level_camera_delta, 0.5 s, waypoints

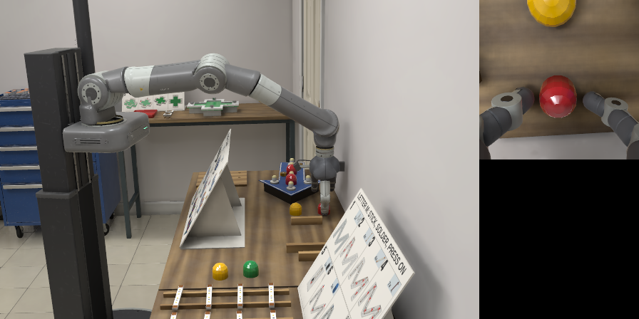R 263 671 1738, 0 100 3, 11 -3 99, 53, tips 0 -39 176, 30 122 159, 0 37 178, -30 125 157. Base. Camera 700, -1 28 96, 100 3 0

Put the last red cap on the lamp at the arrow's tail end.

R500500500500500500483t500505499i500501499m500491498r500499501 B501500500
